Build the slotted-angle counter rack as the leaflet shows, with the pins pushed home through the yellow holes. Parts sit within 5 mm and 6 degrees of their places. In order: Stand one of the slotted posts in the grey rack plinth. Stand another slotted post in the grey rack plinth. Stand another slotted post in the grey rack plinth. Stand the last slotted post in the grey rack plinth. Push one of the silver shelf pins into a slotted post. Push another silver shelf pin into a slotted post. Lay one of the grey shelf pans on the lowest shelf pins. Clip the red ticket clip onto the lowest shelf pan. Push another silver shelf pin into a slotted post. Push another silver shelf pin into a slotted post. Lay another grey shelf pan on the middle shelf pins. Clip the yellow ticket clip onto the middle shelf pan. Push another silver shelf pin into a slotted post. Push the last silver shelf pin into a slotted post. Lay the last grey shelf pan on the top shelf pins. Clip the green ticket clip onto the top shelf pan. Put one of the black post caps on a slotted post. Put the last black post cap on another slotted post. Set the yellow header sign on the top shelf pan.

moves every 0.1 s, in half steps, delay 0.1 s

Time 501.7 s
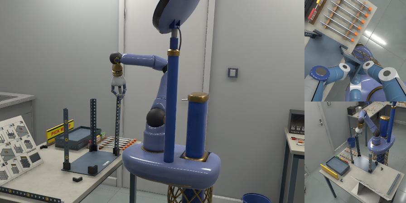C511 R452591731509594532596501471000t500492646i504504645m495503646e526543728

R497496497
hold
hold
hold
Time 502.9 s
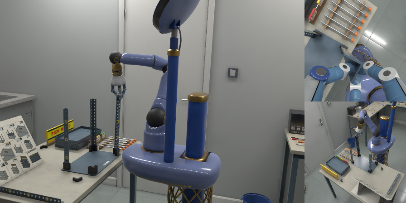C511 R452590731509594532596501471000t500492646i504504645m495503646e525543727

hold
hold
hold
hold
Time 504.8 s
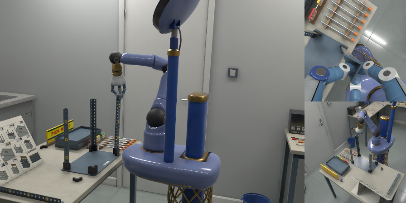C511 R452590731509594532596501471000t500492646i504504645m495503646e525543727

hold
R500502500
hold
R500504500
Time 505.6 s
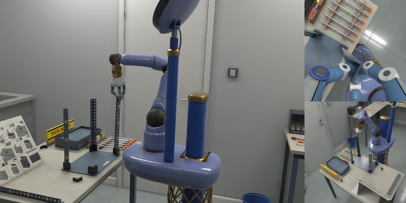C511 R451592730509594532596501471000t500492646i504504645m495503646e525543728

hold
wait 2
R500500497
R497502494
R497502492
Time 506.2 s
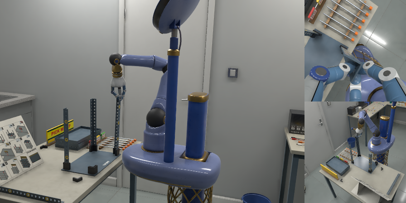C511 R452592730509594532596501471000t500492646i504504645m495503646e525543728

R497504489
R497506489
R497506489
R495508490
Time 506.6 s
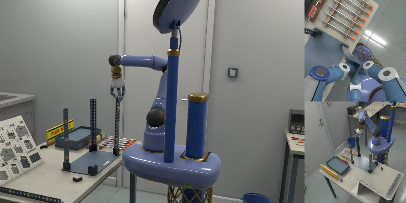C511 R451594728509594532596501471000t500492646i504504645m495503646e524542727

R497510492
R500512494
R500512497
R499512499499498501500e503500497
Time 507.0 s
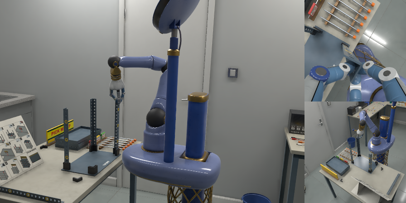C511 R450596726509594532596501470000t500492646i504504645m495503646e524542727

R499512499
R500508500
R500506500
R500504500
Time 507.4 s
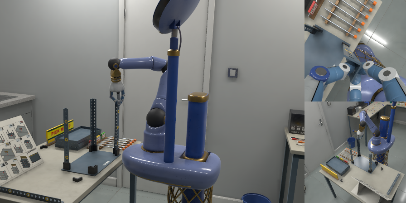C511 R450599726508594532596501471000t500492646i504504645m495503646e524542727

hold
hold
R500500500
R500502500
R500506500
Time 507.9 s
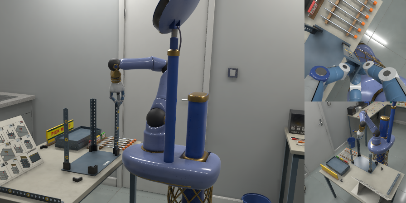C511 R450600726508594532596501471000t500492646i504504645m495503646e524543728

R500508500
R501506499
R501504499
hold
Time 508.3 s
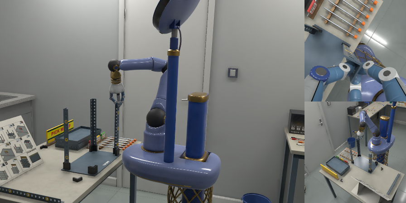C511 R450601726508594532596501471000t500492646i504504645m495503646e524543728

hold
R497502500
R496498499
hold
hold
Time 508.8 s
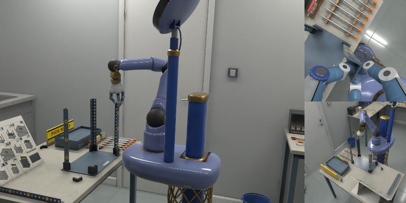C511 R450601726508594532596501471000t500492646i504504645m495503646e524543728

hold
Rt500515491i482489487m519489486
Rt500499500i499500500m501500500
Ri501500500m499500500
Rt500499500i501501500m499500500
Rt500499499i501500499m499500499
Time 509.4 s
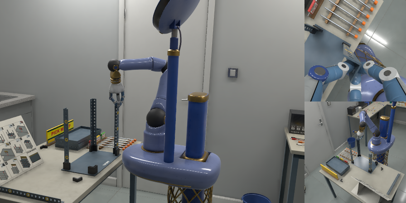C511 R450601726508595532596501471001t500489646i506505646m493504647e524543728

Rt500498499i501501499m499501499
Rt500492499i507504500m492504499
Rt500490500i508504501m492504500
Rt500494501i508503502
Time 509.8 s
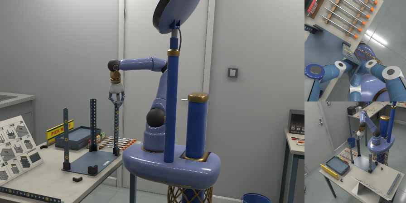C511 R450601726508595532596501471011t500484646i510507645m489507646e524543728

Rt500499501m496502501
hold
hold
hold
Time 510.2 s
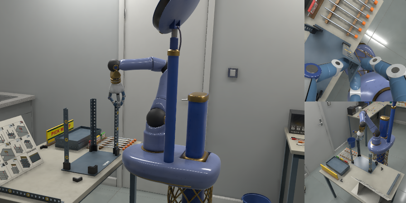C511 R450601726508595532596501471021t500481647i516509647m484509646e524543728

hold
Ri501500500
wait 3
R500478500
R497454494500502500500
R492436479500508503500
R486432459499516504500
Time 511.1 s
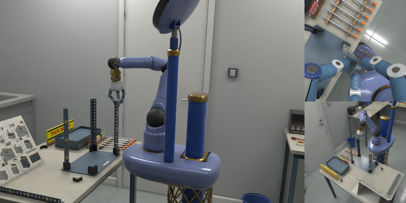C511 R449594725508595531595502470021t500481647i517509647m484509646e523541725

R478454441496524507500e477466457
R472480427493532510500e476464453
R469494419492536512500e476466453
R470504418493534513500e477470454
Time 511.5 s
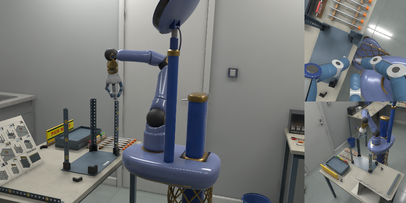C511 R445586711508596527587506452021t500481647i517509647m484509647e517533716

R470518412493534513500e477474454
R470530409492532512500e476478453
R470536409492530512500e476478450
R469538410492530512500e474480449
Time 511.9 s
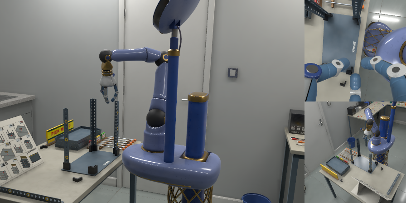C511 R439589694505597522574511433021t500481647i517509647m484509647e513529707

R469540410492530512500e471482449
R470542409492528512500e469488457
R472542410492528512500
R469542410492530512500
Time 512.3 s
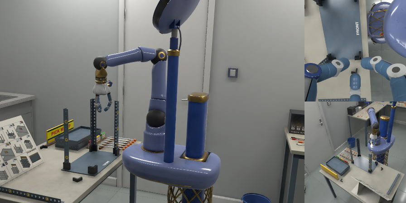C511 R432599671501599516554513417021t500481647i517509647m484509647e505524692

R469540408492530514500
R470538409492530514500
R472538410492530512500
R470540409492530512500
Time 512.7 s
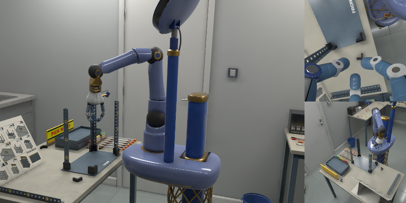C511 R426608651496599512533512406021t500481647i517509647m484509647e500523673

R470542409492530512500
R472542410492530512500
R470542409493528513500
R470542409493526513500
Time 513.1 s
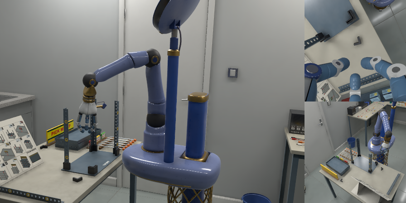C511 R420617630491599509510510401021t500481647i517509647m484509647e497527650

R472546413493522510500e488538407
R470554418493518507500
R469558419495514506500e481552411
R469558422495512506500e483558416
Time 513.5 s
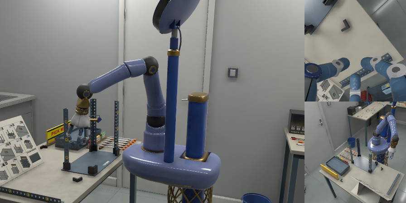C511 R414628611486599508493507400021t500481647i517509647m484509647e493537629

R470558420496512507500
R470560420496512507500
R470560420495512506500e481574433
R469560422495512506500
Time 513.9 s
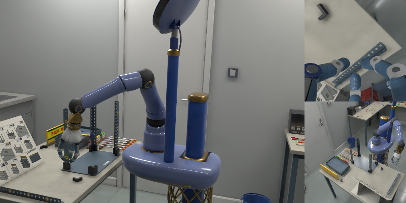C511 R408641593483598507484505401021t500481647i517509647m484509647e489552613

R472564425496512507500
R474570434496512507500
R480582454495514506500e485574461
R488590472495514506500e493574463
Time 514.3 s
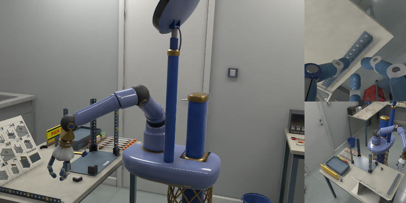C511 R402654579480598508476503403021t500481647i517509647m484509647e485565605

R492580485497510506500
R497558494497504503500
R499544499
R499534501
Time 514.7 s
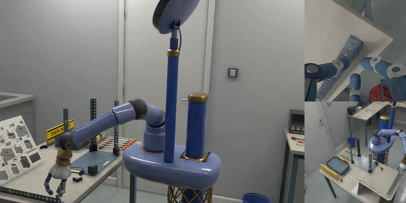C511 R401671574478597507468500405021t500481647i517509647m484509647e483578599

R500526500
R501520501
R500512500
R500506500
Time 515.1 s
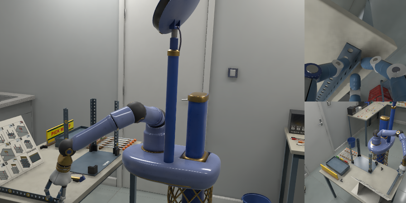C511 R401678574478597507468499405021t500481647i517509647m484509647e482581598

hold
R501502501
hold
hold
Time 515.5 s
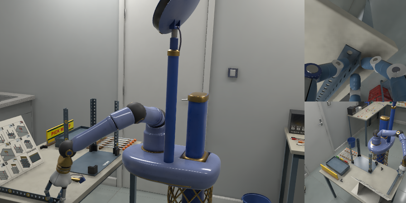C511 R401678574478597507468499405021t500481647i517509647m484509647e482581598

Rt500503500i497499500m502499500
Rt500505500i495497500m504498500
Rt500505500
Rt500505500i495497500m504497500
Rt500505500i495497500m504497500
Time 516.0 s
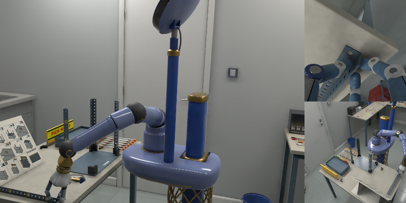C511 R401678574478597507468499405014t500485647i513507647m487508647e482581598

Rt500505500i495497500m504497500
Rt500499500i494497500m505498500
Rt500499500i496498500m505497500
Ri499499499m505497500
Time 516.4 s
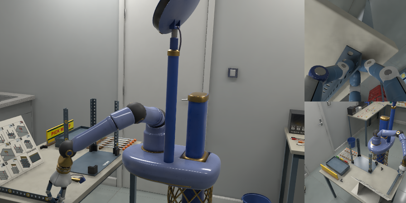C511 R401678574478597507468499405004t500488647i508505648m491505647e482581598

Rt500507497i492495495m507496496
Rt500519490i477487483m520488484
Rt500528482i466481469m531482470
R500498500t500529479i465479464m533481466
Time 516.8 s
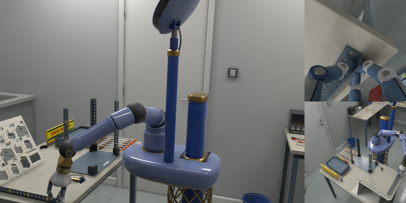C511 R401679574478597507468499405000t500491646i505503646m494503646e482581598

R500496503t500529479i465479464m533481466
R502486513500496500500
R505474524500492497500
R507458537498486496500
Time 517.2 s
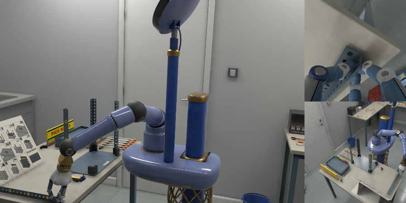C511 R401676577479598506471499404000t500491646i504503646m495503646e483578599

R506448549498482493500e506440522
R505442556498480493500e507444525
R499446557500480494500
R496450560501480493500
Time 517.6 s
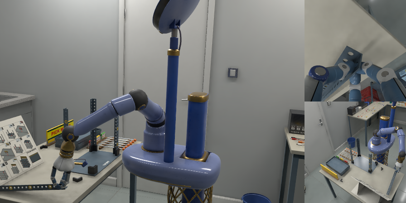C511 R402664588482598501486499401000t500491646i504503646m495503646e484565606

R492450561501478493500
R491450560501478493500
R488448557500480494500
R481446553501480496500
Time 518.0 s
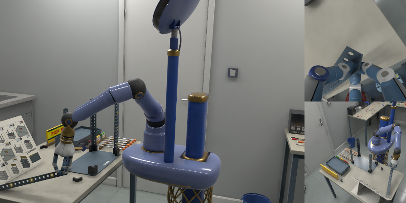C511 R400653601487599498503499400000t500491646i504503646m494503646e480554615

R476444549503480494500
R475442542503484491500
R477438533503486491500
R484430520503492491500
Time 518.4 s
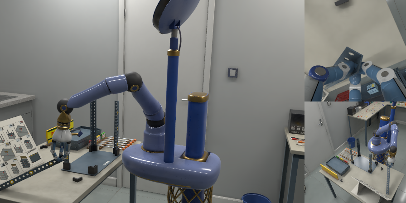C511 R395640611493600498516500401000t500491646i504503646m494503646e476549622

R490424510501496490500
R494424503501498490500
R494422500502500489500
R494422497502502489500i467480465
